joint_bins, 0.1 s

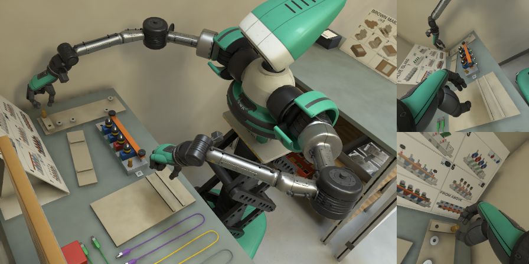R joints 96 47 -98 54 80 -49 26, 694 -411 945, -1 1 -100, 97 -22 -1, 22, tips 15 28 125, 24 65 125, 6 66 126, -10 40 66, -21 39 59. L joints 116 57 -109 114 114 -49 -25, 446 92 1012, 1 -1 -100, -28 96 -1, 34, tips 15 -23 124, 23 -71 125, 6 -71 125, -10 -40 66, -21 -39 60. Torso joints 260. Base. Camera 800 638 1801, -46 -57 -68, -85 50 16

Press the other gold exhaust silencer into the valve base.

128 128 128 128 127 129 130 59 128 128 128 128 128 128 128 128 128 128 128 128 128 128 128 128 128 128 128 128 128 128 89 128 128 128 128 128 128 128 128 128 128 128 128 128 128 128 128 128 128 128
